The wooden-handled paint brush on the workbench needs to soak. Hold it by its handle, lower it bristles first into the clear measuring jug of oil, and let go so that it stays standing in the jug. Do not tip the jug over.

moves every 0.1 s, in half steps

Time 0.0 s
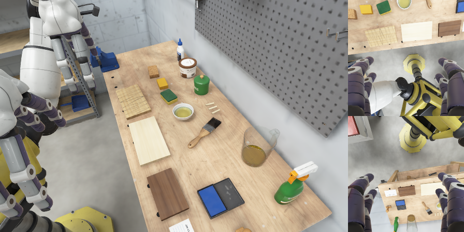C546 R415595315500600500477500597201t529383735i529616735m471616735r471384735e360566227 L414594411500600500523500403202t529617735i529383734m471383734r471617734e352566495

Lt500499500i500501500m500501500r500499500
Lt500497501i500504502m500504502r500496502
L502502499t500492503i500513504m500513504r500487504
L506506500t500498501i500503501m500503501r500497501
L510508498500498500500t500491503i500514504m500514504r500486504
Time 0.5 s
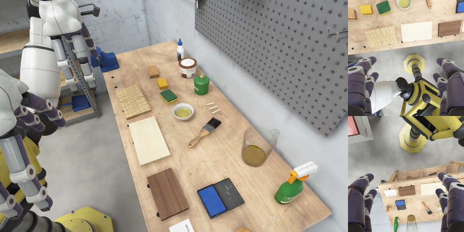C546 R415595315500600500477500597201t529383735i529616735m471616735r471384735e360566227 L414595411500600500523500403194t529611737i529392737m471392737r471608737e352566495

L514510496t500500498i500498497m500498497r500502497
L516512496500496500500t500499498
L518514497t500501497i500495496m500495496r500505496
L523516497500496500500t500497499i500501499m500501499r500499499
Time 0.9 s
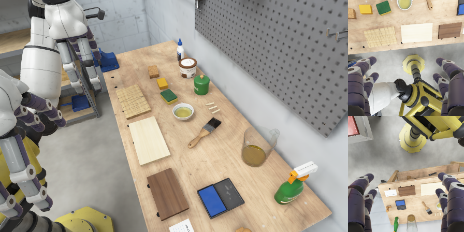C546 R415595315500600500477500597201t529383735i529616735m471616735r471384735e360566227 L417597411500600500526500403193t529609735i529391735m471391735r471609735e354566494

L528520495t500495500i500504500m500504500r500496500
L530522494499496498500t500494500i500505500m500505500r500495500
L532524493499494498500i500504500m500504500r500496500
L533524495499494498500t500497500i500504500m500504500r500496500
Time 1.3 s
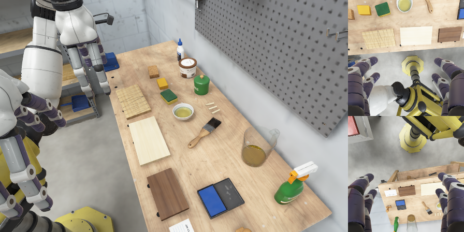C546 R415595315500600500477500597201t529383735i529616735m471616735r471384735e360566227 L424602410499600500529500404181t529603735i529397735m471397735r471603735e357566493

L536526493499494498500i500504500m500504500r500496500
L538528493499494498500t500497500i500504500m500504500r500496500
L540528492499494498500i500504500m500504500r500496500
L541530489499494498500t500496500i500504500m500504500r500496500
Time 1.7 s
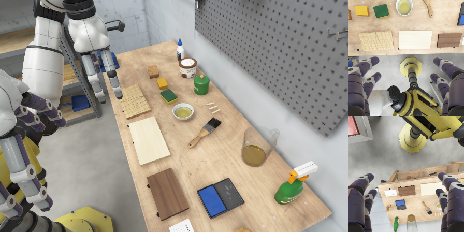C546 R415595315500600500477500597201t529383735i529616735m471616735r471384735e360566227 L432608408499600500533500406173t529599735i529401735m471401735r471599735e361566492

L543532488499494498500t500492500i500504500m500504500r500496500
L545536489499494498500t500496500i500504500m500504500r500496500
L548536490499492498500t500493500i500504500m500504500r500496500
L550536490499492498500t500498500i500504500m500504500r500496500
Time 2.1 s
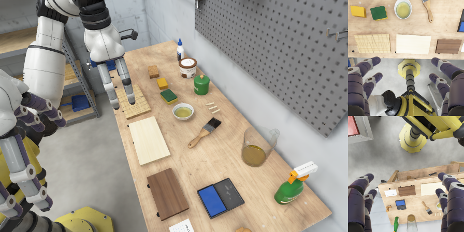C546 R415595315500600500477500597201t529383735i529616735m471616735r471384735e360566227 L442615406499600500538501408162t529593735i529406735m471406735r471594735e367565489

L552536489498492496500t500493500i500504500m500504500r500496500
L553536491500492496500t500498500i500506500m500506500r500494500
L553538491498492496500t500493500
L552540489499492498500t500499500i500506500m500506500r500494500
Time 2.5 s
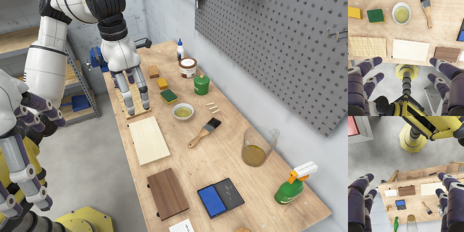C546 R415595315500600500476500597201t529383735i529616735m471616735r471384735e360566227 L453623404499600501544501410150t529587735i529412735m471412735r471588735e373564486

L553540491498492496500t500493500i500505500m500505500r500495500
L554540488498492496500t500494500i500505500m500505500r500495500
L554540488498492496500t500492500i500505500m500505500r500495500
L556538489498492496500t500499500i500505500m500505500r500495500e536506487
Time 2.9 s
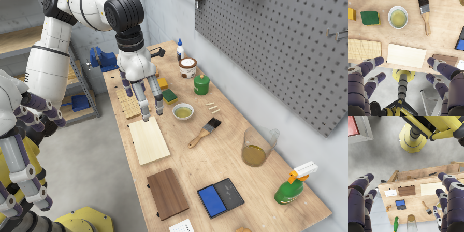C546 R415595316500600500477500597201t529383735i529616735m471616735r471384735e360566227 L464632401499600500549501413137t529580735i529417735m471417735r471583735e381564482

L554538490500492496500t500495500i500505500m500505500r500495500e540514492
L554538488498492496500t500499500i500505500m500505500r500495500
L551540487499492498500t500493500i500505500m500505500r500495500e544520492
L553536486498492496500t500498500i500505500m500505500r500495500e551528498
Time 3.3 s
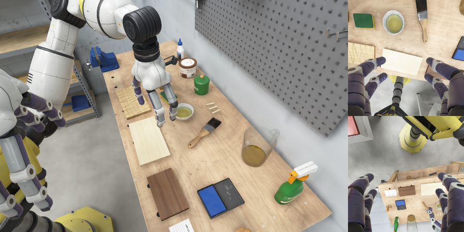C546 R415595315500600500476500597201t529383735i529616735m471616735r471384735e360566227 L474639399499600500554501416129t529577735i529422735m471422735r471578735e391566478

L552538489498492496500t500493500i500505500m500505500r500495500e544524497
L548538490498492496500t500499500i500505500m500505500r500495500e534512488
L546536491499492498500t500493500i500505500m500505500r500495500e528506484
L548536490498492496500t500497500i500505500m500505500r500495500e529506481
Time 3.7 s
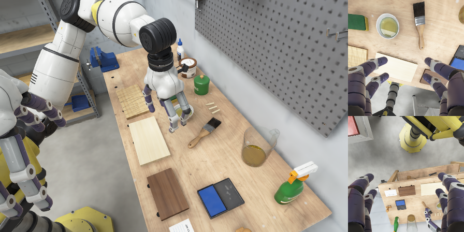C546 R415595315500600500476500597201t529383735i529616735m471616735r471384735e360566227 L486648397498600500560501420117t529571735i529429735m471429735r471571735e400569475

L548534490498492496500t500496500i500505500m500505500r500495500e533514486
L544532492500492496500t500496500i500505500m500505500r500495500e540528496
L543530493500494496500t500495500i500505500m500505500r500495500e538528497
L542532491499494498500t500495500i500505500m500505500r500495500e531518491
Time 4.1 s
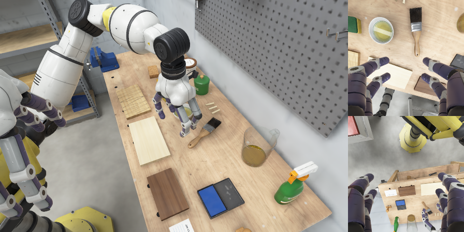C546 R415595315500600500477500597201t529383735i529616735m471616735r471384735e360566227 L496655395499600501564501423105t529565735i529435735m471435735r471565735e408573472

L539530490499494498500t500495500i500505500m500505500r500495500
L538528493499494498500t500495500i500505500m500505500r500495500
L534526494498494496500t500495500i500505500m500505500r500495500
L534524494498496496500t500495500i500505500m500505500r500495500
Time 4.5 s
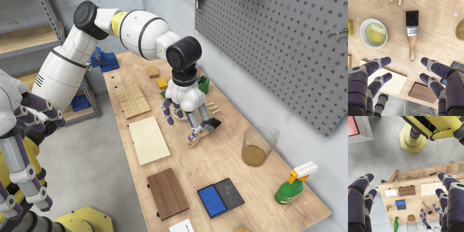C546 R415595315500600500477500597201t529383735i529616735m471616735r471384735e360566227 L504662393499600500568501426093t529559735i529440735m471440735r471560735e414575468

L530520494501496497500t500495500i500505500m500505500r500495500
L527520493501496497500t500495500i500505500m500505500r500495500e520516491
L524518494498496496500t500495500i500505500m500505500r500495500e518520501
L521518498t500495500i500505500m500505500r500495500e515516500
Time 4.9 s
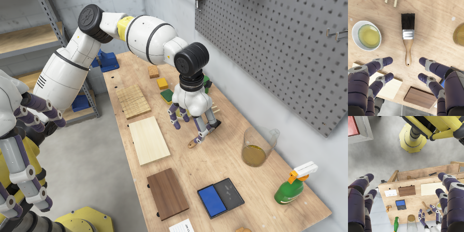C546 R415595315500600500477500597201t529383735i529616735m471616735r471384735e360566227 L510666392499600501570501428081t529553735i529446735m471446735r471554735e419578465

L518510497499498498500t500495500i500505500m500505500r500495500
L514508496t500495500i500505500m500505500r500495500
L510506498499498498500t500494500i500505500m500505500r500495500
L506506500i500505500m500505500r500495500
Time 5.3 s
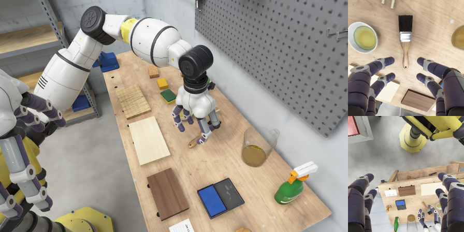C546 R415595315500600500477500597201t529383735i529616735m471616735r471384735e360566227 L514668392500600500571501429069t529546735i529451735m471451735r471549735e421579464

L502502499t500496499i500505499m500505499r500495499
Lt500493498i500511498m500511498r500489498
Lt500501500i500502500m500502500r500498500
Lt500502501
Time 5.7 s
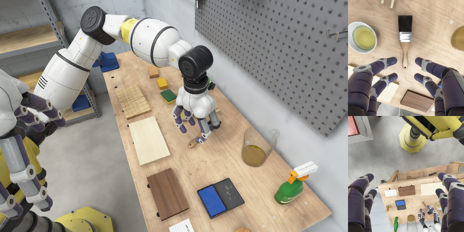C546 R415595315500600500477500597201t529383735i529616735m471616735r471384735e360566227 L514668392500600500571500430055t529540734i529460733m471460733r471540733e421579464

Lt500503501i500497501m500497501r500503501
L500504500
L500508500t500498500i500501500m500501500r500499500
L500514500t500497499i500503499m500503499r500497499
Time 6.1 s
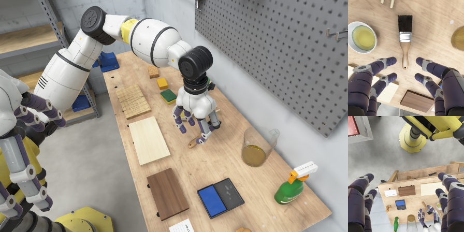C546 R415595315500600500477500597201t529383735i529616735m471616735r471384735e360566227 L514669392500600500571500430060t529543735i529457734m471457734r471543734e421579464

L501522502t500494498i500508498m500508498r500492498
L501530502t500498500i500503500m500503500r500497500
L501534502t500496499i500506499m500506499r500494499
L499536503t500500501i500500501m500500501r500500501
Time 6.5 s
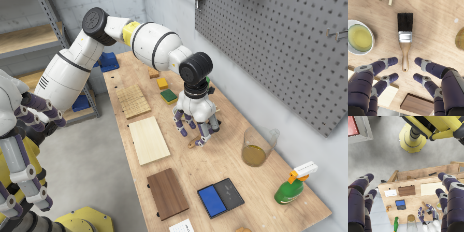C546 R415595315500600500477500597201t529383735i529616735m471616735r471384735e360566227 L514675392500600500571500430051t529539734i529462734m471462734r471538734e422581465

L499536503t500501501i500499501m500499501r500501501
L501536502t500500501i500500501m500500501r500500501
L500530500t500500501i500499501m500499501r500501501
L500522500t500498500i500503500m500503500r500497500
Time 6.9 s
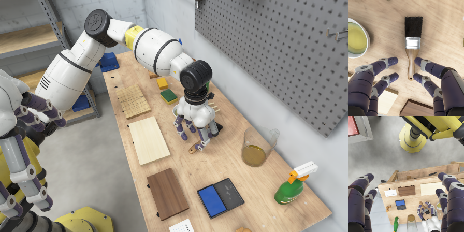C546 R415595315500600500477500597201t529383735i529616735m471616735r471384735e360566227 L514683392500600500571500430050t529538735i529463734m471463734r471537734e423583465

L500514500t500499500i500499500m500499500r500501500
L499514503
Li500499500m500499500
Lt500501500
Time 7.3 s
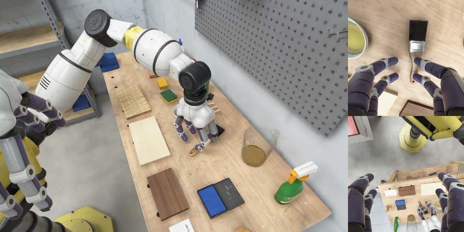C546 R415595315500600500477500597201t529383735i529616735m471616735r471384735e360566227 L514683392501600499571498430049t529537734i529462734m471462734r471536733e423583467

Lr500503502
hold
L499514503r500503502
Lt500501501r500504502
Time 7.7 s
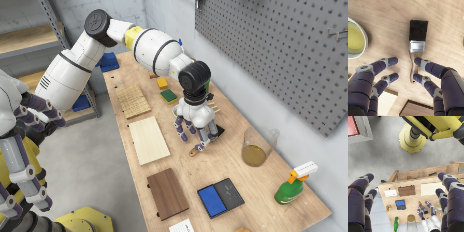C546 R415595315500600500477500597201t529383735i529616735m471616735r471384735e360566227 L514683392501600498571498430050t529538734i529462734m471462734r471536734e422584467

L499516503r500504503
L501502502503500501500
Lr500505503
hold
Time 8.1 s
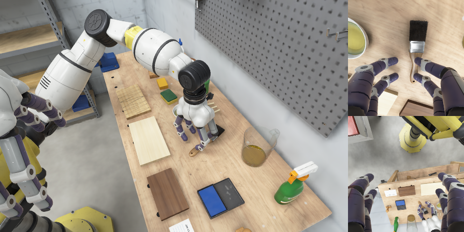C546 R415595315500600500477500597201t529383735i529616735m471616735r471384735e361566227 L514683392501600498571498430051t529539735i529462734m471462734r471539735e422584467

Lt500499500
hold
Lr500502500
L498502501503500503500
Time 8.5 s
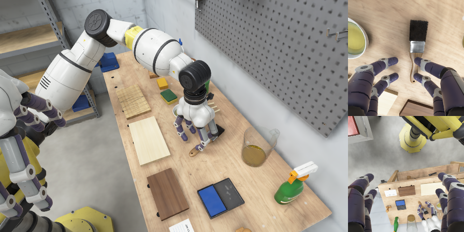C546 R415595315500600500477500597201t529383735i529616735m471616735r471384735e360566227 L514683392501600498571498430050t529538735i529462734m471462734r471539736e422583467

L498498501
L498492501r500501500
L497486499
L498486496502500499500r500498499
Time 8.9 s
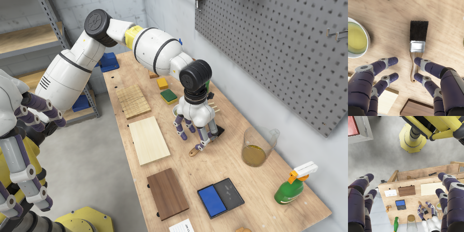C546 R415595315500600500477500597201t529383735i529616735m471616735r471384735e360566227 L514681392500600499571500430050t529538735i529462734m471462734r471540735e422583466

L501490493
L502494488
L503496481e511504489
L502496473500502500500e518514492
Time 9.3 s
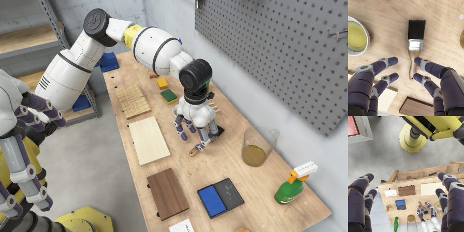C546 R415595315500600500477500597201t529383735i529616735m471616735r471384735e360566227 L514680390500600500571500430050t529538735i529462734m471462734r471538735e423582464

L503500471e521518493
L504506472500502500500e518510486
L504508472500502500500e512502482
L502508475500502500500e509500485
